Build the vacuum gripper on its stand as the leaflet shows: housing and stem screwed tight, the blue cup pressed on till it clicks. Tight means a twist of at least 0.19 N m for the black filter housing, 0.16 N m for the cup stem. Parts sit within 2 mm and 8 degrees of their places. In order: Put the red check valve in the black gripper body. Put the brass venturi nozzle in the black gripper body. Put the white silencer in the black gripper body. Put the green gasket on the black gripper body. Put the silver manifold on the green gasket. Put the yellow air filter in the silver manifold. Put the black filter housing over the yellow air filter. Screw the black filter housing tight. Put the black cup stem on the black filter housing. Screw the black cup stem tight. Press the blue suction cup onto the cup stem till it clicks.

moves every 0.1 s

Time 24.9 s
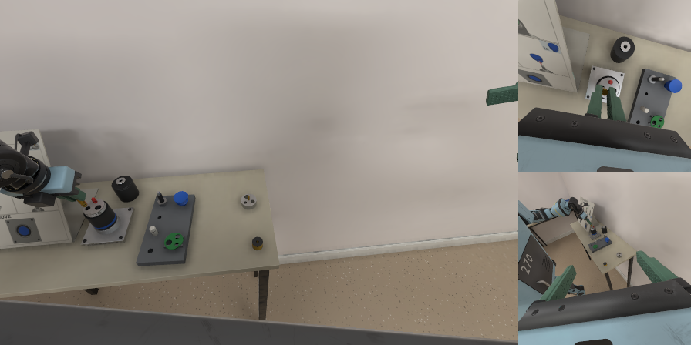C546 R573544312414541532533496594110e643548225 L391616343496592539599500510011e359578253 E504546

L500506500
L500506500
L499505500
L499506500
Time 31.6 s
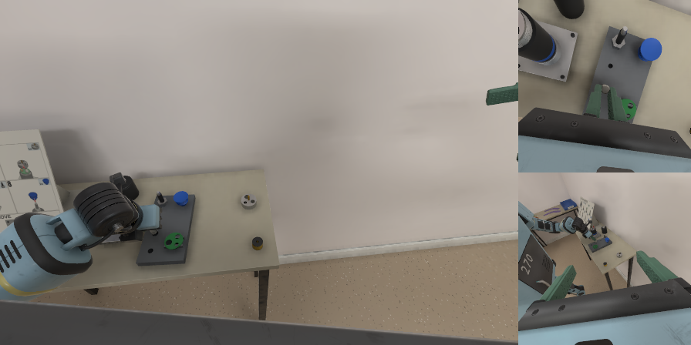C546 R573544312414541532533496594110e643548225 L429636335494591540599500515013e377602261 E504546

L494473502500491500500
L488469503500487500500e496486515
L481468504499484500500e489476517
L475469505499482500500e485470515
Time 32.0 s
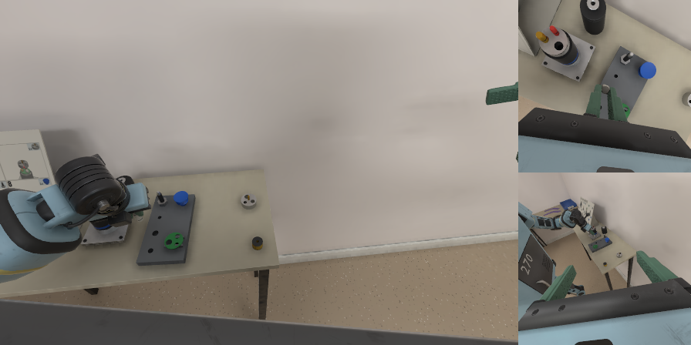C546 R573544312414541532533496594110e643548225 L423623336486591538594500535013e375597267 E504546

L471474506500481500500e484469512
L468477507500481500500e483468508
L465481508499481500500e484469504
L464484509500482500500e487474500
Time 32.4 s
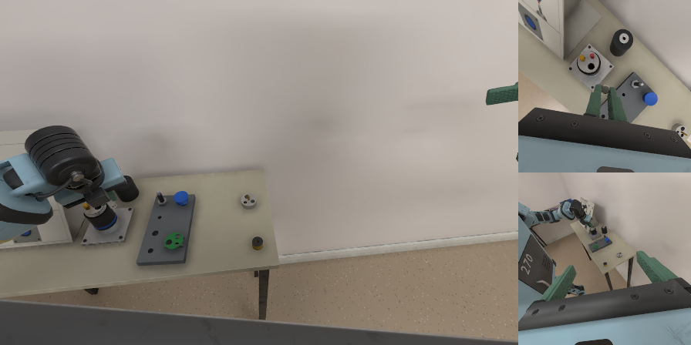C546 R573544312414541532533496594110e643548225 L409613340476592532580500560013e368583271 E504546

L465490508500484500500
L471498506500488500500
L480505505500492500500
L489510502500496500500
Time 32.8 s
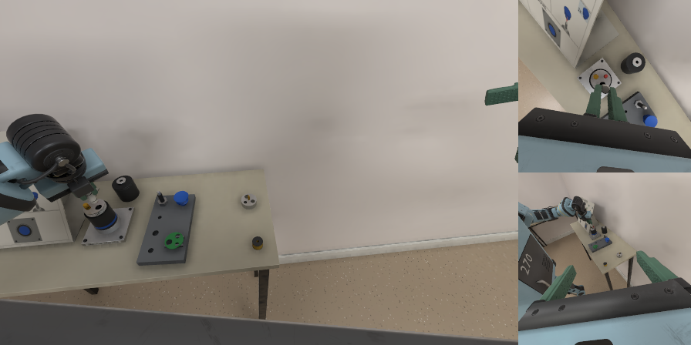C546 R574545312414541532533496594110e643548226 L398613343472592528570500572013e365579269 E504546

L496511500
L499508500
L500504500
L500501500500500500500
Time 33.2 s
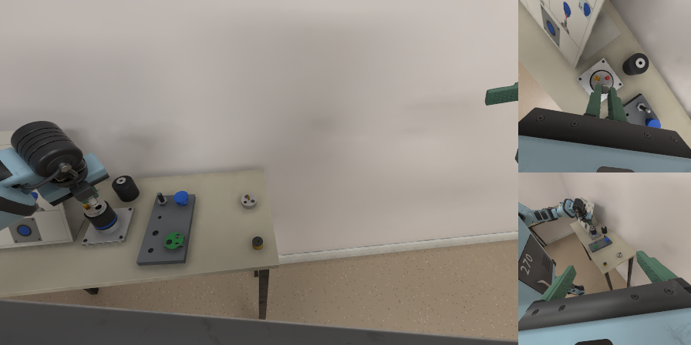C546 R574545312414541532533496594110e643548226 L397616343471592528569500572013e365579268 E504546

hold
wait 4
L501502500
L501504501
L501505501
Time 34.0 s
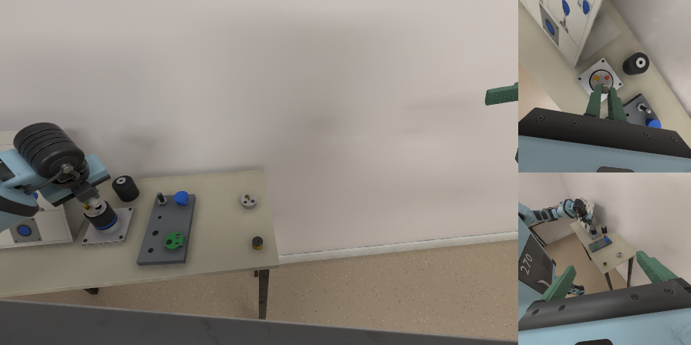C546 R574545312414541532533496594110e643548226 L398617343471592528569500572013e365580268 E504546

L500505501
L500506500
L500506500
L500506500
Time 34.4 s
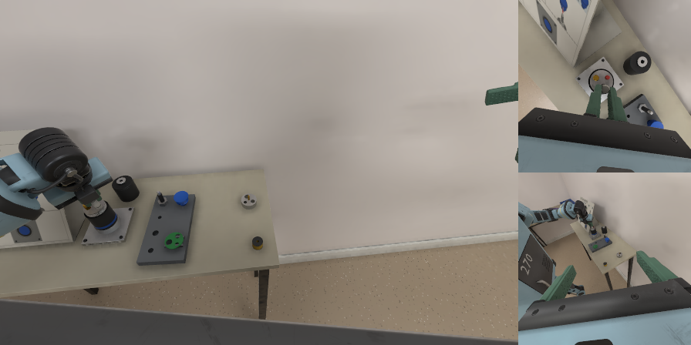C546 R574545312414541532533496594110e643548226 L398619343471592528569500572013e365581268 E504546

L500506500
L500506500
L500506500
L500506500
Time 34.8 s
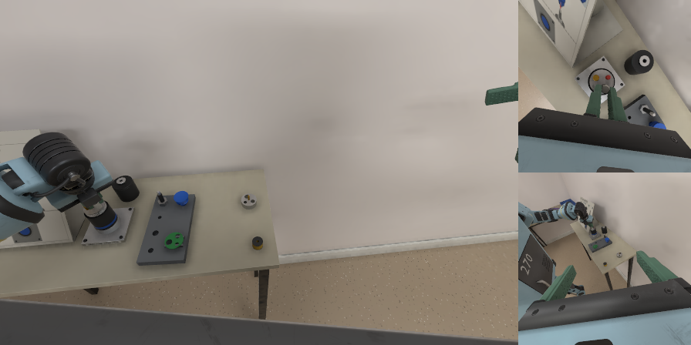C546 R574545312414541532533496594110e643548226 L398622343471592528569500572013e365581268 E504546

L500506500
L500505500
L500505500
L500505500
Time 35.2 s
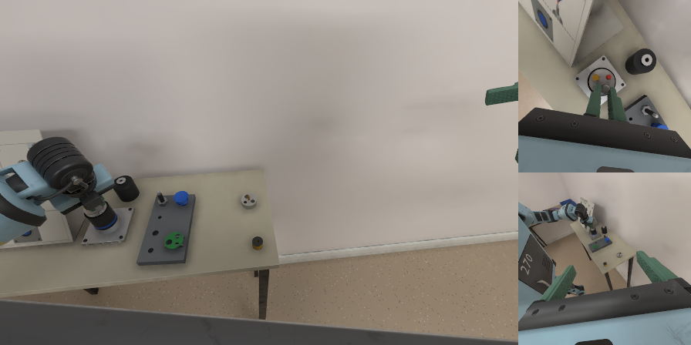C546 R574545312414541532533496594110e643548226 L398624343471592528569500572013e366582267 E504546

L500505500
L500504500
hold
hold
L500500500500500500500
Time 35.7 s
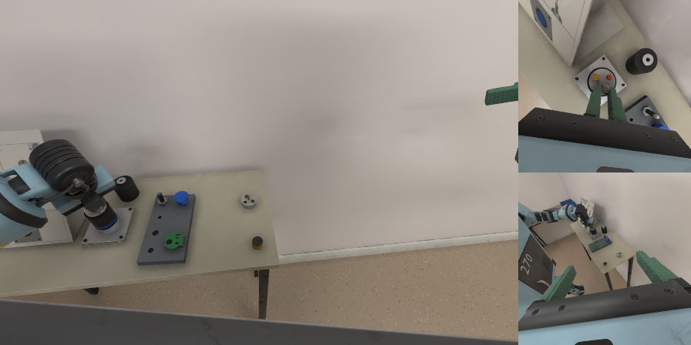C546 R574545312414541532533496594110e643548226 L398625343471592528569500572013e366583267 E504546

hold
hold
hold
L500500500500500500540
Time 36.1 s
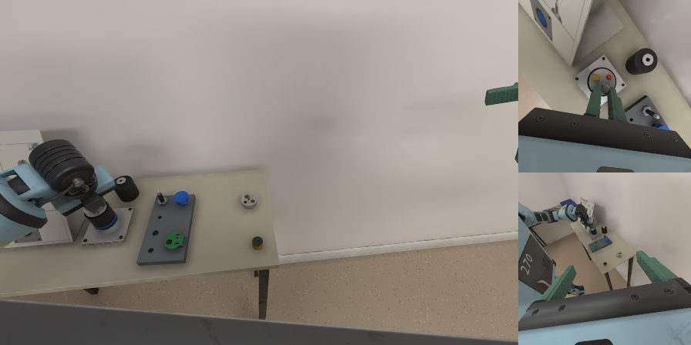C546 R573545312414541532533496594110e643548226 L398625343471592528569500572014e366582267 E504546

L500500500500500500540
L500500500500500500540
L500500500500500500533
hold
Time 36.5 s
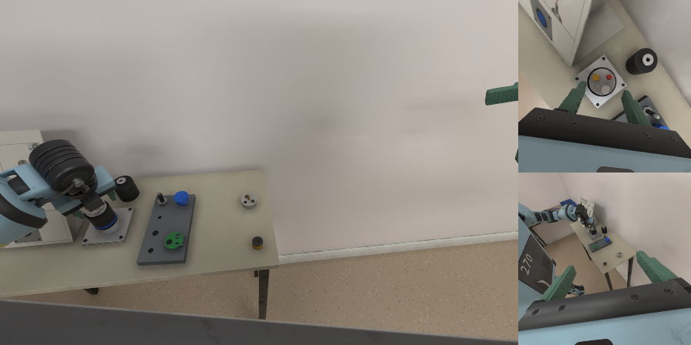C546 R574544312414541532533496594110e643548226 L398625343471592528569500572069e366582267 E504546

hold
hold
L500498500
L500494500
L503490500499503499500
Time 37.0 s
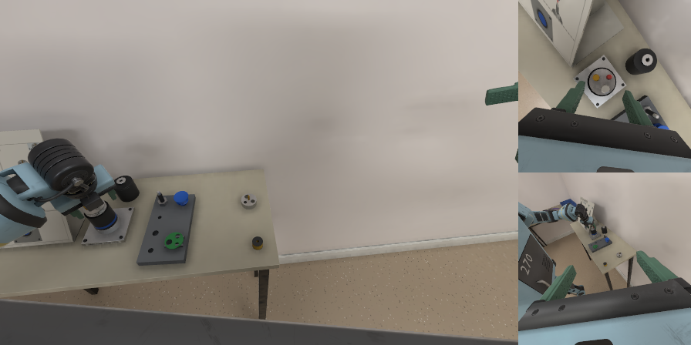C546 R574545312414541532533496594110e643548226 L398624343471592528569500572069e366582267 E504546

L507488499499507499500
L514491497498514498500
L523498495496521497500
L529503494495527497500
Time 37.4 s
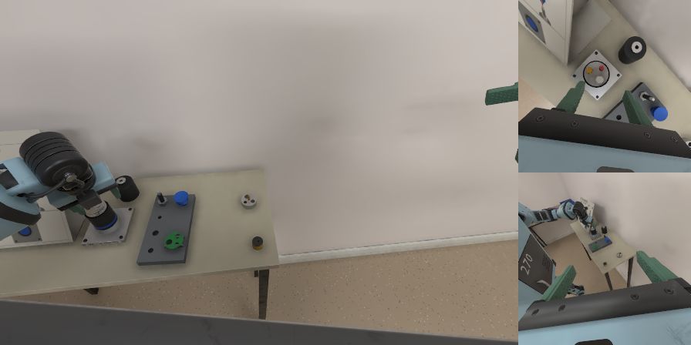C546 R574544312414541532533496594110e643548226 L404621342479593530582500557069e365580267 E504546

L532506493494531497500
L531507492493533497500
L529507492493533497500
L528508492493533498500
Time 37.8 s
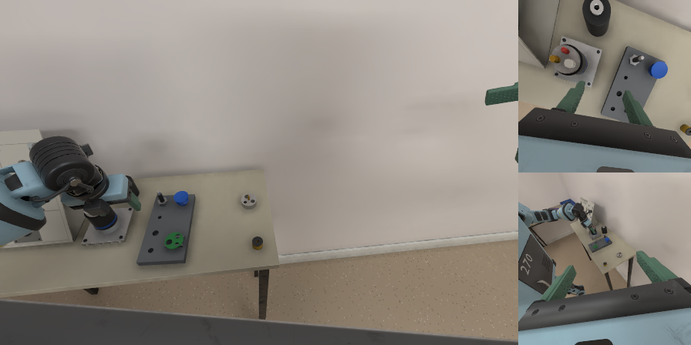C546 R573545312414541532533496594110e643548226 L417624338496596526599500513069e366581268 E504546

L527509492493533499500
L527510492493533500500
L526510492493533501500
L525511491493533502500
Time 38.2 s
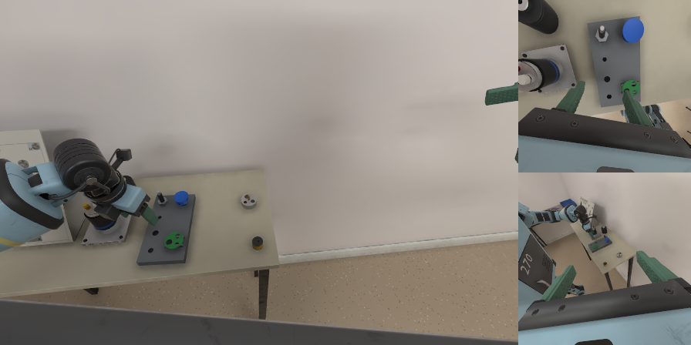C546 R574545312414541532533496594110e643548226 L428628334506599515593499464069e370584273 E504546

L525511491494533503500
L524513492495532504500
L524515492495532504500
L521516493496529504500
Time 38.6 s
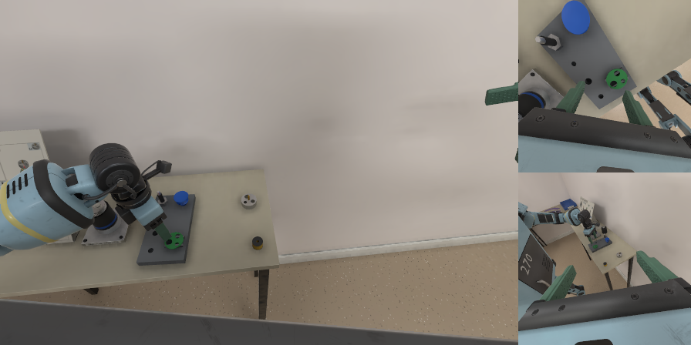C546 R574545312415541532533496594110e643548226 L439633331505600504565499424069e377587280 E504546

L517515494497524504500
L511513497498517503500
L506510498499511502500
L502506499499506501500
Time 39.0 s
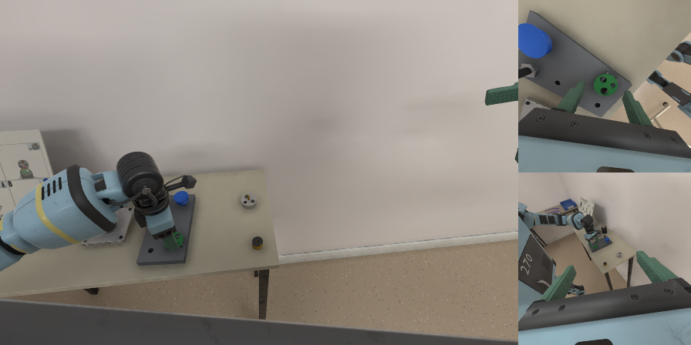C546 R573545312414541532533496594110e643548226 L444639329500600499542499409069e381590283 E504546

hold
L500501500
hold
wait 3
L500502500
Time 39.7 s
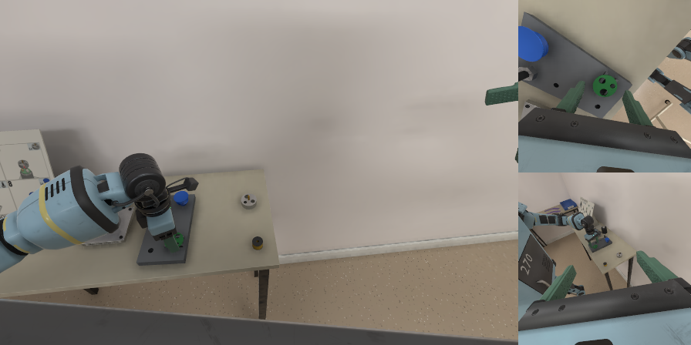C546 R574545312414541532533496594110e643548226 L444640329500600499540499409069e382590283 E504546

L500505500501500500500
L500507499
L500508499
L500507500
